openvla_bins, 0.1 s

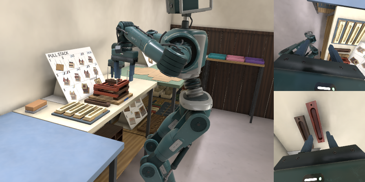R -152 -106 1740, -6 95 30, 94 16 -30, 45. L -59 -63 1072, -6 95 30, -87 -20 45, 66. Base. Camera 493, 6 -95 -30

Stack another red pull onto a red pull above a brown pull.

128 130 130 128 128 128 104 128 128 128 128 128 128 153 128 128 128
